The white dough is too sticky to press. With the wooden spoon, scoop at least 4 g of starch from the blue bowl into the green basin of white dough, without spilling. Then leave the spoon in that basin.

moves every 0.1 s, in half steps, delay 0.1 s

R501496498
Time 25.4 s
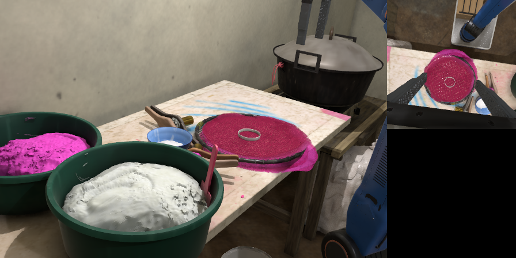C524 R593563572500600500439500420128

R491498496500494500500
R477500497502488501500
R460502497504478502500
R447506496505470502494
R436508496505466502500
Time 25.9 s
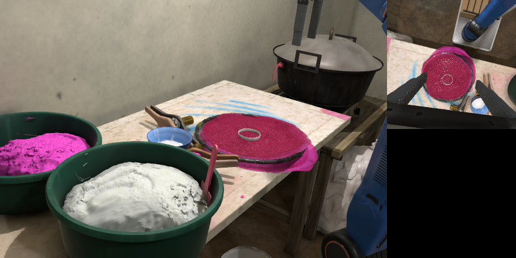C524 R587564572500600501449501414128

R432510496505464502490
R428510499505462502500
R430508500505462502484
R430508500505462502500
R431510498506460501494
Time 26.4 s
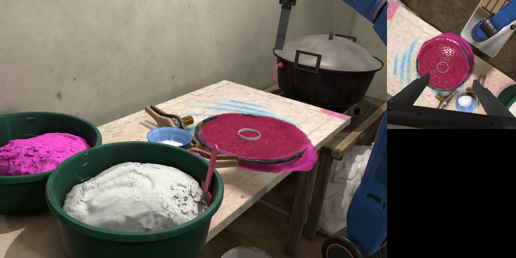C524 R569567572498600506481505402112

R431510498506460501500
R431512498506462501493
R430512500506462501500
R429512497506462501494
R428512499506462501500
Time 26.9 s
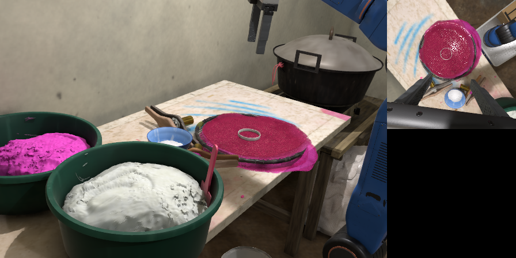C524 R550571572496599510517511402093

R430516500509462500493
R430516500509462500500
R431514498509464500493
R431514498507464499500
R430512495509462500494
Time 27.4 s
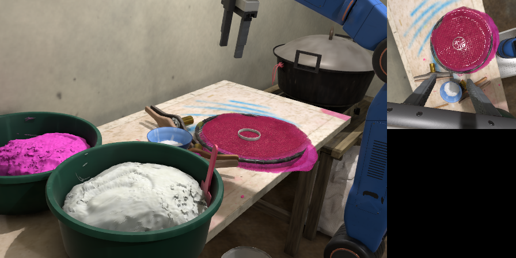C524 R531576573493599516549517414079

R427512496510462498500
R430508495510462498494
R432510496510462498500
R435514498509462500495
R434516497509462500500
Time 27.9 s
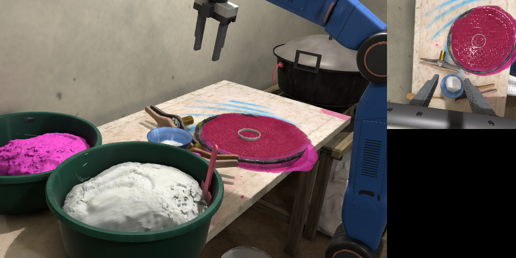C524 R513580572490597521576521438062

R431520498510462498496
R428520499510464498500
R428522501509464500497
R428522501509462500500
R429522502509462500500
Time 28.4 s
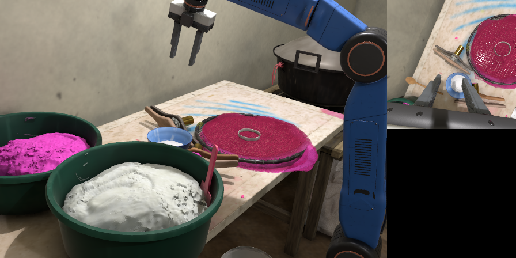C524 R494586573484596524592523469055

R430524500510462498500
R435524499510462498500
R435526498507462499500
R437526498506462501503
R437528498507462499500
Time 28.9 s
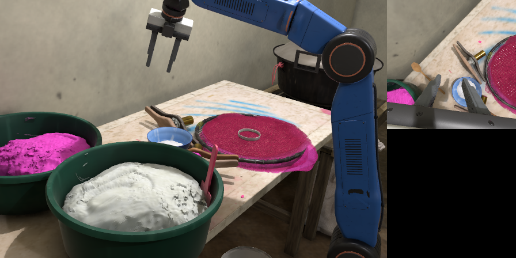C524 R476594573478594525598521504055

R436528496507462499500
R434532497505462498500
R440534497505462498495
R442538498505460498500
R443536495504460500500
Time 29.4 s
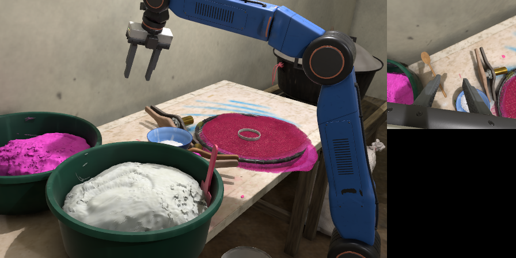C524 R459603573473594521591517539058

R443538495503462499505
R446540494503462499500
R448542494501462498500
R451542492501462498500
R453546492502462496500
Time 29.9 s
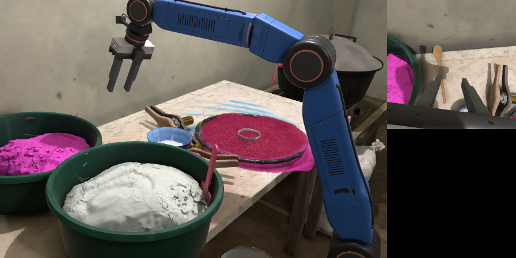C524 R445614572469594513572514568053

R453550492502462496500
R454560495499472497500
R456572496497486497500
R462568496498496495500
R472550499498500495500
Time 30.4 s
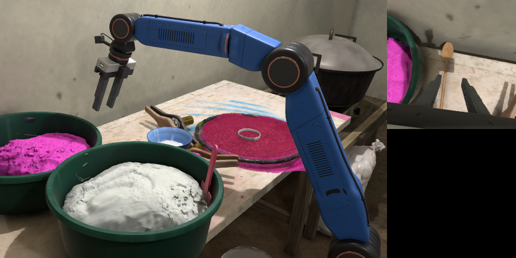C524 R432631571471595505554512583053

R485524500
R496508500
hold
hold
hold
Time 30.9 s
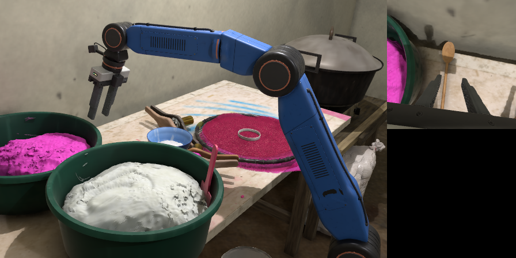C524 R429637571472596504554512583053

hold
hold
R503492499
hold
R503492499
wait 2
R490518493500500500485
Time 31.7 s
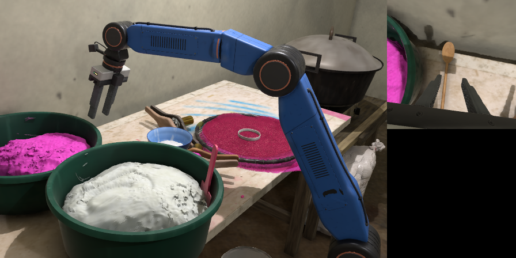C524 R430636571472596504554512583053

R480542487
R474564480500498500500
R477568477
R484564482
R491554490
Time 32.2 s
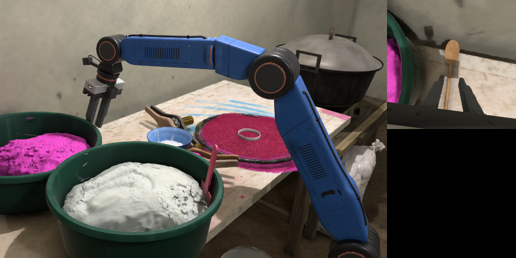C524 R425648568472596504554512583038

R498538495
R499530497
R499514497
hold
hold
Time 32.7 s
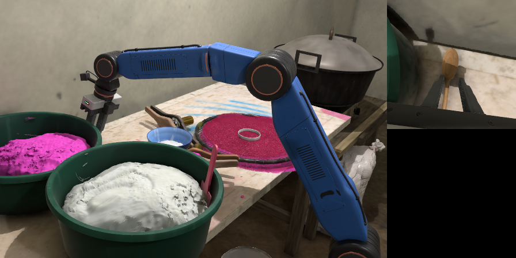C524 R423659566472596504554512584038

hold
R505484498
R511470494
R523468484
R533480475
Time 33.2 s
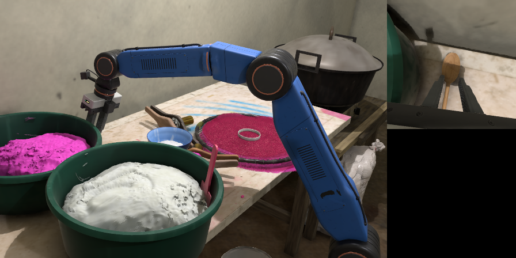C524 R424656565472596504554512584038

R533498471500502500500
R527512473
R517524481
R509520491
R502512496
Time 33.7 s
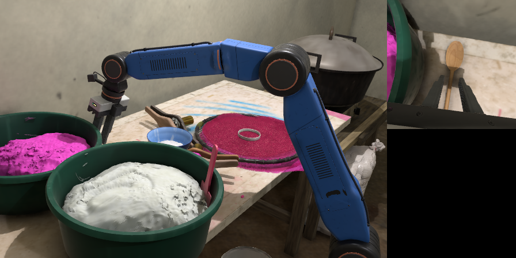C524 R431658559472596504554512583038

hold
hold
R513502490500502500500
R521500481497504501462
R519500482498504499500
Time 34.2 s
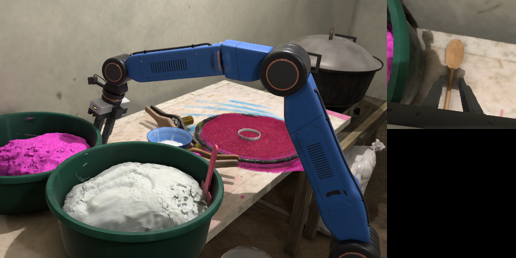C524 R431659559472596505555511583038

hold
R504500495498502499500
R503498499
hold
R502494501
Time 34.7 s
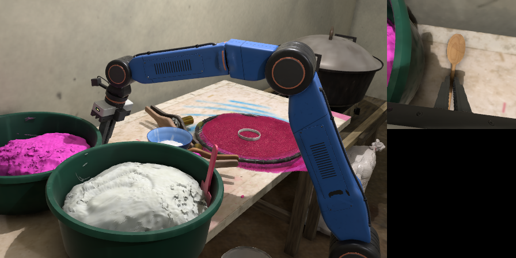C524 R434659557472596505556512582010

R503476499
R503450499
R508420501498502499500
R518404504497506497500
R533394506496510494500
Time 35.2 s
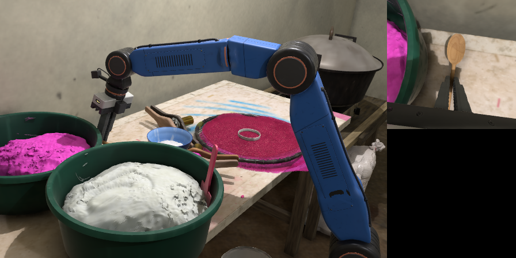C524 R434651557472596505557512581010

R547394503493514490500
R565400501490518487500
R579410495489518486500
R592426490489520486500
R601440484489522486500
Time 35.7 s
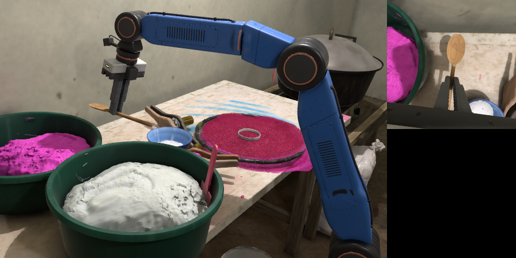C524 R448625557481598501568513572010

R604456472488522488500
R606470464488520488500
R609486456491520491500
R609500452493522495500
R606512448497520497500
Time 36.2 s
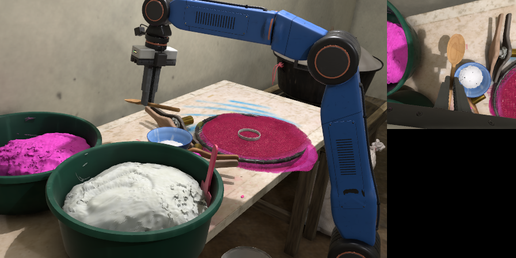C524 R475616550489599494582512557010

R598522447499518497500
R584532443501516498500
R567536442500514500500
R546532450500508500500
R529522465498504499500
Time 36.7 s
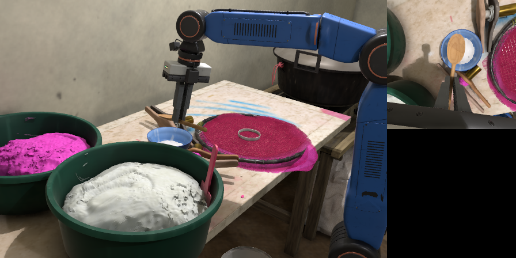C524 R498623536489599495590512542010

R513512482
R505502493500502500500
hold
R501494498
hold
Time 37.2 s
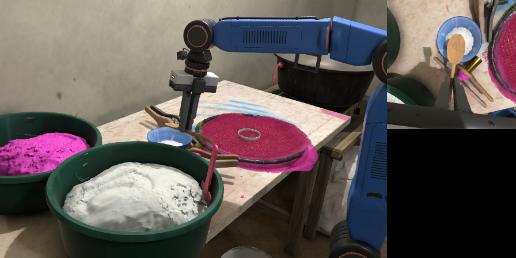C524 R502627531489599495591512540010

R501496498
hold
R500498496
hold
R501496498
hold
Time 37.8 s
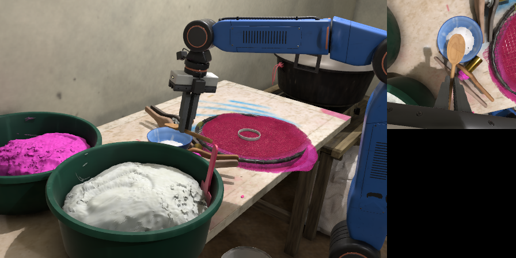C524 R502627531489599495591512540010

hold
R500490496493500497500
R501482494485500494500
R500476491481500489500
R498474490475498487500
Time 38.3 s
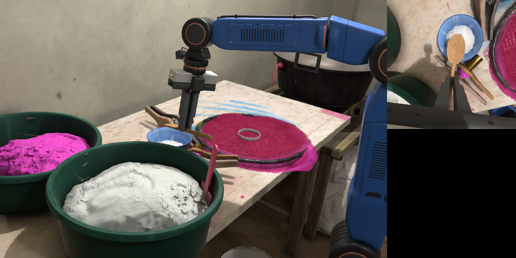C524 R501625531491599490591512539010

R497474492470498484500
R496472494466500483500
R495476496464500482500
R494482499462500481500
R492488503462500481500
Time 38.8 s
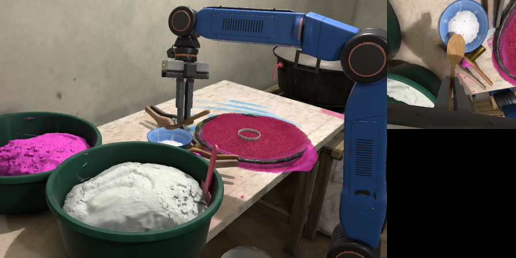C524 R500619529504593464592510537010

R490494507464500482500
R490508509464500482500
R491522509467500485500
R491550509478500490500
R491566509
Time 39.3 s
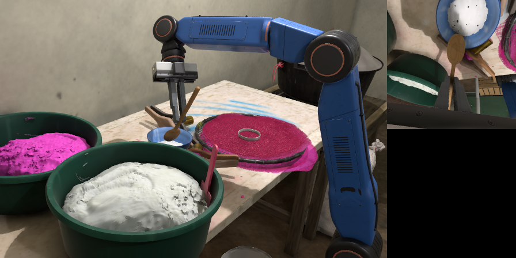C524 R498621531517576437594507534010

R496556505509500504500
R501534503524500511500
R503520499533500515500
R500522500534500517500
R497524507534500517500
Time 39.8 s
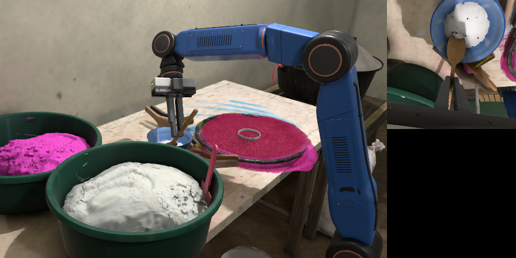C524 R497633533514582444593508535010

R494524515532500516500
R491524520530500516500
R490520522528500515500
R491514520526500511500
R492506518520502509500
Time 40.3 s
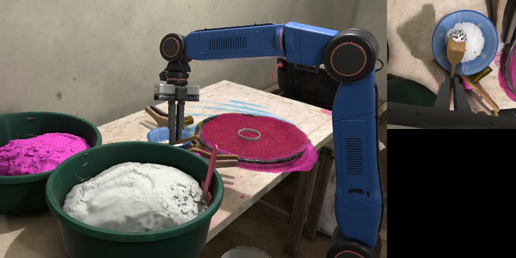C524 R495641537502595468592511538010

R496504509517502510500
R501502503516500509500
R503500497518500508500
R503500497518500508500
R506494496519500511500
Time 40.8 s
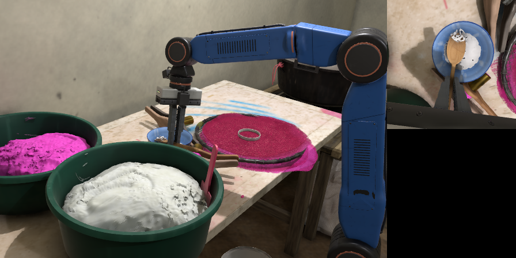C524 R494643539494599484591511539010

R509496495521500512500
R510490491525500513500
R511482490526500511500
R510454491520500509500
R507428490513500506500
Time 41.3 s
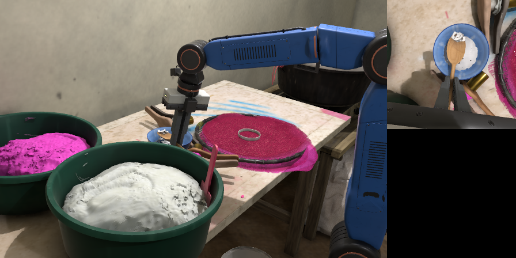C524 R496642538484599505590512541010

R500412485507500503500
R492408479
R483410464502500501500
R475414447
R474426430
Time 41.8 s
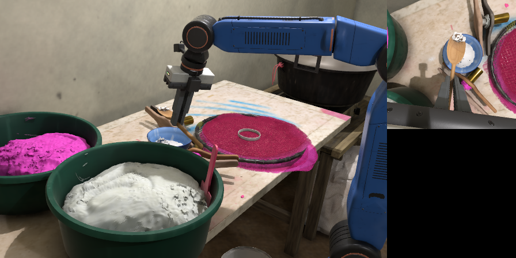C524 R495621533481598512590512542010

R475440419
R475450408
R475460399
R478474396
R483484396
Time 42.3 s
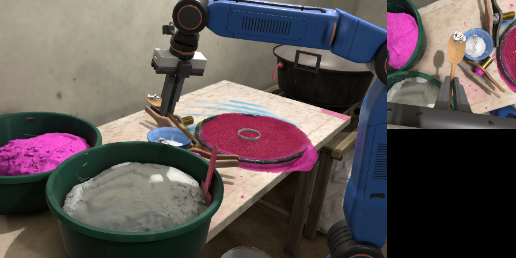C524 R488606512481597513590512542010

R487490396
R495492393
R501496393
R504500392
R508506394
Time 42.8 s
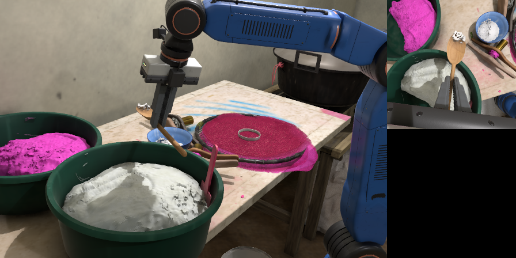C524 R485604484481597513590512542010

R510508393
R516512395
R521514393
R525516395495500498500
R527516398491500496500
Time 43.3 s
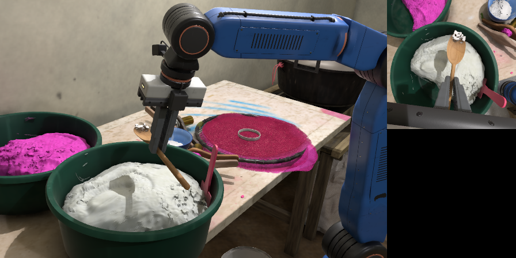C524 R487607456481597513590512542010

R530518413491500496500
R532518429493500497500
R527514449
R524510467495498498500
R514504484
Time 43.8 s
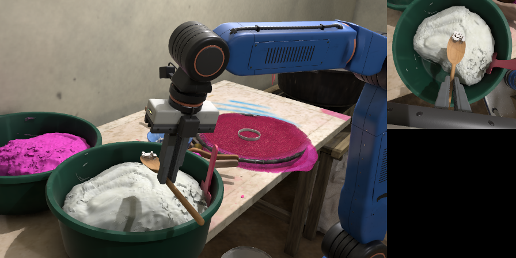C524 R494612435484598508590512541010

hold
hold
hold
hold
hold
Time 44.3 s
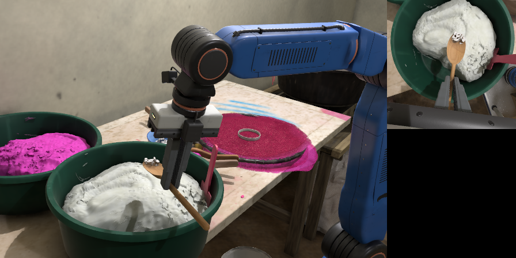C524 R496613433484599506590512542010

R504496502
hold
hold
hold
R501496498495500498500
R501496498485500494500
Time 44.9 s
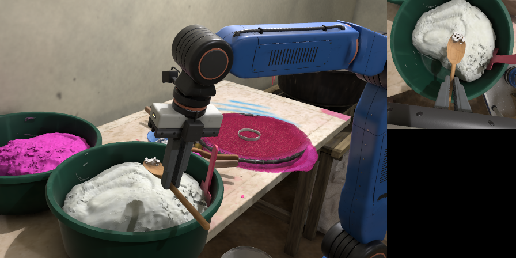C524 R496613433484599506590512542010

R497496501476500489500
R497492503471500487500
R493488506468500484500
R491484509468500484500
R492484514466500483500
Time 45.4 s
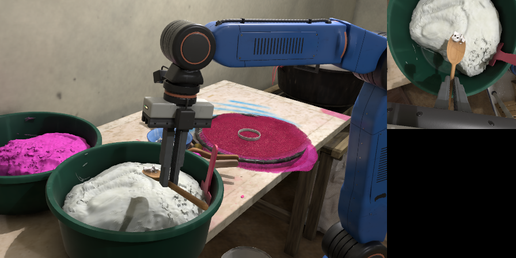C524 R495612434494599485591512539010

R493482516466502483500
R492478518466502483500
R491476520465500485500
R489474524465500485500
R490472526466500483500
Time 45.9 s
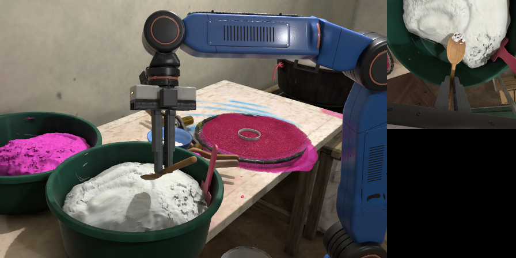C524 R492607438508589455593509535010

R490472526468500484500
R489472524470498484500
R490472522471500487500
R488476521474500489500
R493478516480500491500
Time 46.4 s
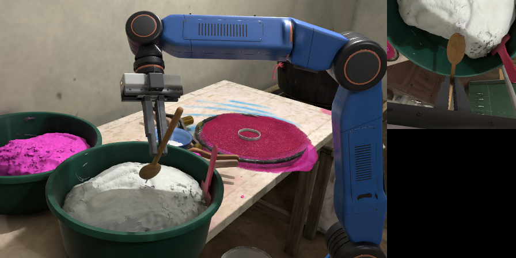C524 R489601445519571432594506533010

R497476512486498492500
R504464506495500496500
R508450508504500502500
R514436532512500507500
R516436562517500510500
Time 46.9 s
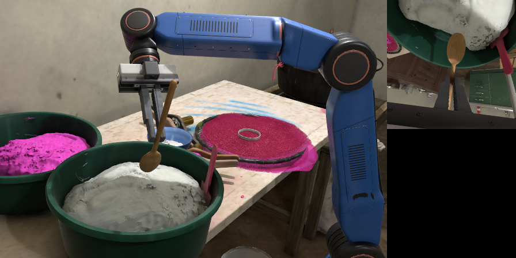C524 R488593449523563426594505533010

R523450591526500511500
R528472611529500513500
R528496620533500515500
R526516619537500516500
R521534616538500517500
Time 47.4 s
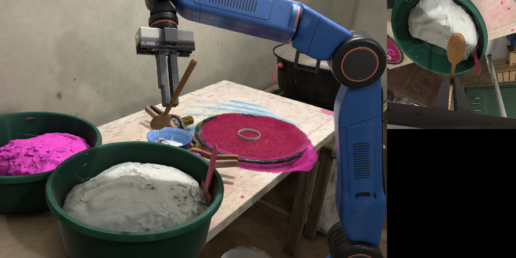C524 R494583473514580441594508534010

R520544614538498517500
R520554612537498516500
R523560611535500515500
R523568606533500515500
R518572602531500514500
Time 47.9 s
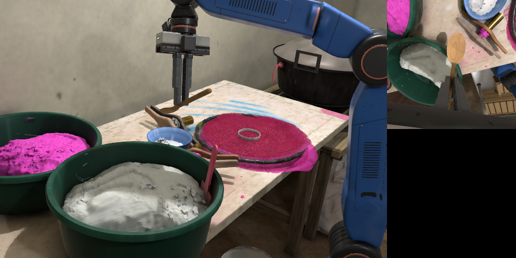C524 R499596502502595468592511537010

R513574593527500512500
R510576585524500511500
R509580574522500510500
R508578561518500508500
R507564543513500506500
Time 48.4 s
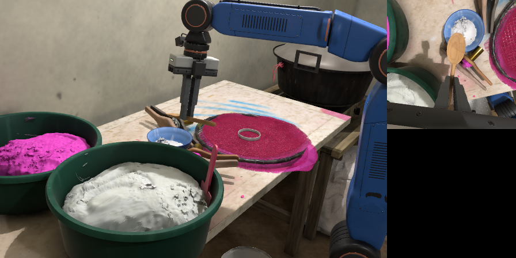C524 R502616526492599489591512539010

R504546526507500503500
R502524510
R501506503502500501500
hold
hold
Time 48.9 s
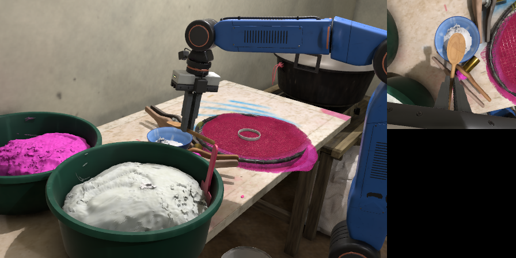C524 R503627532489599495591512540010

hold
hold
hold
R500498496
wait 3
R503490497495500498500
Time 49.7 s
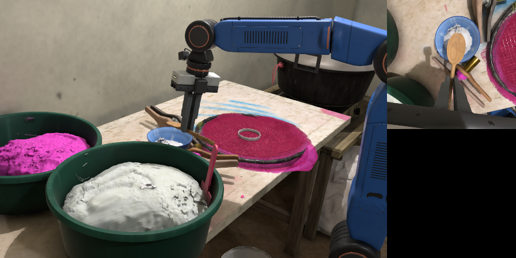C524 R503627532489599495591512540010

R505482498487500494500
R505474498481500489500
R507470499475500487500
R509472500470500484500
R511474500466500483500
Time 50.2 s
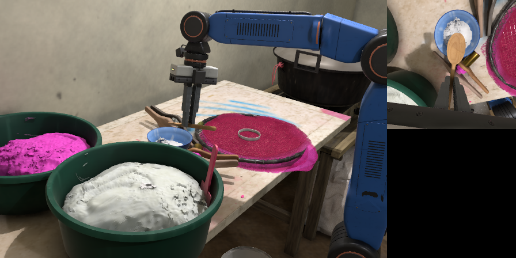C524 R504622532497598479592511538010

R505478502464500482500
R503482503464500482500
R501488507464500482500
R502494510464500482500
R500506511463500484500
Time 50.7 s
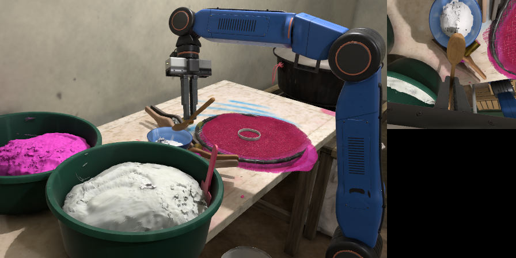C524 R505618533511586450593509535010

R497518512467500485500
R496542514477500488500
R494562513
R497556507507498503500
R499538502521498512500
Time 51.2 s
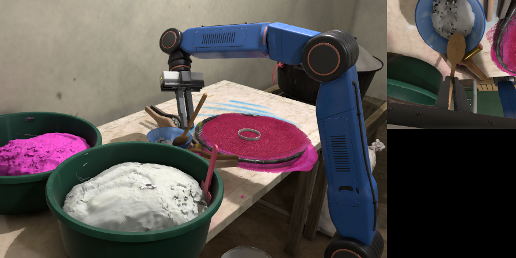C524 R504629537519572434594506533010

R501522498530500516500
R498522499532502516500
R496524505533502515500
R493524510533500515500
R491524516532500516500
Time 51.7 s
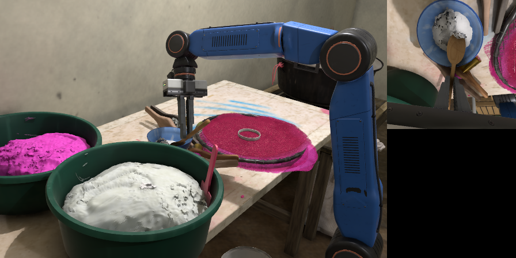C524 R504637538509589455593509535010

R487520518530500516500
R488516521525500513500
R492508518520500509500
R495504511518500508500
R498502504517500510500
